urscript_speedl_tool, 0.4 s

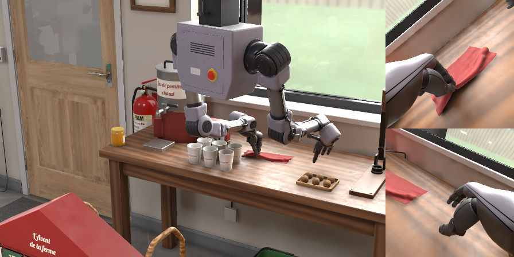R 559 984 2516, -21 94 28, 31 -20 93, 58, tips 15 10 125, 24 83 125, 5 83 125, -14 83 121, -36 84 109. L 303 1013 2648, 11 99 1, -66 8 -75, 0, tips 14 -40 125, 21 -50 126, 5 -46 125, -12 -43 56, -28 -40 51. Base. Camera 1850, 0 32 95, 100 1 0

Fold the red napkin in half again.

speedl(in_tool([0.000, 0.000, 0.000, 0.00, 0.00, 0.00]), a=5) # right
rq_move(102) # right
set_thumb([0.000, 0.000, 0.000]) # right
set_index([0.000, 0.000, 0.000]) # right
set_middle([0.000, 0.000, 0.000]) # right
set_ring([0.000, 0.000, 0.000]) # right
set_little([0.000, 0.000, 0.000]) # right
speedl(in_tool([0.001, 0.012, 0.015, 0.00, 0.00, 0.00]), a=5) # left
rq_move(255) # left
set_thumb([0.000, 0.000, 0.000]) # left
set_index([0.000, 0.000, 0.000]) # left
set_middle([0.000, 0.000, 0.000]) # left
set_ring([0.000, 0.000, 0.000]) # left
set_little([0.000, 0.000, 0.000]) # left
set_base([0.000, 0.000, 0.000])
